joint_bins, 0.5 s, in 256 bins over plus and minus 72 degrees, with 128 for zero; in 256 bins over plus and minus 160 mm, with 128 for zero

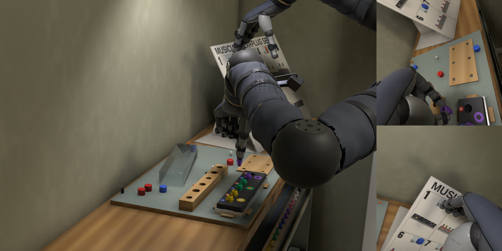R joints 106 9 -75 86 -112 99 -107, 550 46 259, 0 0 -100, 100 0 0, 96, tips 15 -12 123, 21 106 124, 4 106 125, -13 107 122, -28 104 102. L joints 4 81 4 131 90 -65 -3, 403 288 81, 0 0 -100, -72 69 0, 0, tips 15 -35 124, 16 -56 126, 7 -45 64, -10 -42 57, -22 -41 52. Torso joints 579. Camera -274 1198 446, 65 -71 -27, -74 -68 3

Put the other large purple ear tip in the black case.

128 128 128 128 128 128 128 255 128 128 128 128 128 128 128 128 128 128 128 128 128 128 128 117 123 138 137 122 125 135 0 128 128 128 128 128 128 128 128 128 128 128 128 128 128 128 128
